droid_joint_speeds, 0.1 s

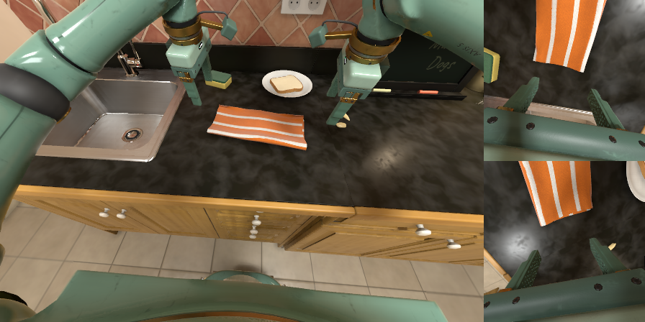R joints 103 40 -74 104 134 -131 29, 515 -187 137, 17 -3 -99, 97 -15 17, 80. L joints 96 27 -64 90 130 -138 11, 562 136 139, 17 -3 -98, -97 17 -17, 80. Torso joints 272. Camera 164 5 382, 58 4 -81, 7 -100 0

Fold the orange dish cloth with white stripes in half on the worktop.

[-0.32, -0.47, 0.08, -0.92, -0.33, 0.07, -0.54, 0.40, -0.17, -0.49, 0.11, -0.94, -0.47, 0.03, -0.57, 0.40, 0.000]
